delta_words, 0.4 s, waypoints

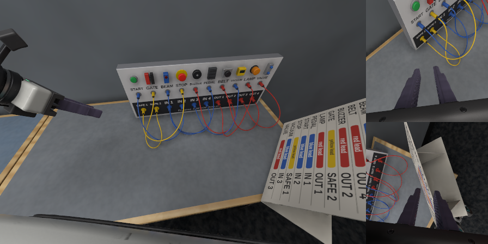R 510 197 150, -12 92 36, 38 38 -85, 30. L -280 284 286, 26 84 48, 88 -1 -47, 30. Base. Head 6 49. Camera 508, 0 76 65, 100 0 0

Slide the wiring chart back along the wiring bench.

R right 5 down 9 near 7 tipnear 6 cw 37 tipleft 14 L left 7 near 1 tipleft 1 B500500500
